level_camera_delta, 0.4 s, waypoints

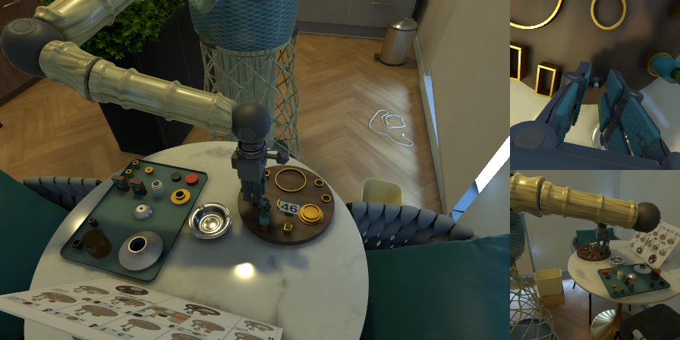R -18 612 501, 1 100 0, -27 0 -96, 21. Camera 1431, -2 72 69, 100 3 0

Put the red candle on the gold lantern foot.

R442485529501500501528
